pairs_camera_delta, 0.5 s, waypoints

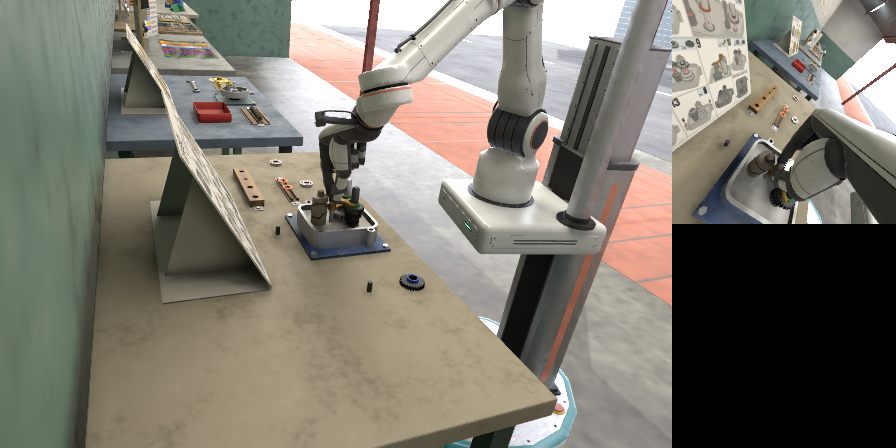R -5 -71 1091, -8 87 48, -38 -47 80, 2, tips 22 49 176, 23 81 178, 10 64 89, -15 61 79, -31 59 73. Base. Camera 534, 9 -89 -45

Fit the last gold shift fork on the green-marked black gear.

position x=+0 y=+1 z=+0 rotation rx=+0.4 ry=-2.6 rz=-1.5 grip=-2 thumb thumb_x=+3 thumb_y=+24 thumb_z=-8 index index_x=+4 index_y=-23 index_z=-10 middle middle_x=+0 middle_y=+0 middle_z=+0 ring ring_x=+0 ring_y=+0 ring_z=+0 little little_x=+1 little_y=+0 little_z=+0 | base forward=+0 left=+0 turn_left=+0.0
